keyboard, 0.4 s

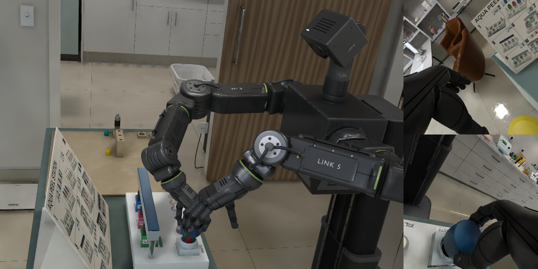R 49 717 1089, -1 100 0, 95 1 -31, 45, tips 12 12 105, 20 69 105, 5 69 105, -9 35 47, -18 35 43. L 78 547 835, 0 100 0, 98 0 22, 81, tips 13 10 103, 18 -89 104, 3 -90 105, -11 -90 102, -24 -88 86. Base. Camera 836, 4 39 92, 99 -11 0

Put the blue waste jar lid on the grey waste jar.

R> f1 w1 x15
